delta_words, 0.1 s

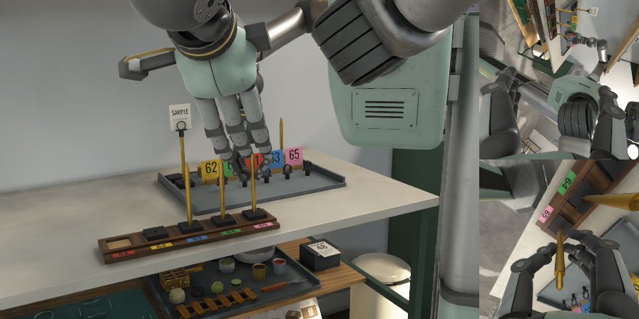R 24 384 1244, 3 100 -1, -91 3 42, 6, tips 0 -11 145, 23 22 146, 0 13 144, -23 22 147. L -5 77 590, 17 47 86, -9 -87 49, 126, tips 0 76 145, 23 -74 147, 0 -74 147, -23 -74 147. Base. Camera 527, -1 27 96, 100 3 0

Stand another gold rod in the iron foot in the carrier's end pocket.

R down 1 tipaway 0 close 6t500501498i500500500m500496497r500500500 L right 0i500500500m500500500r500500500 B500500500
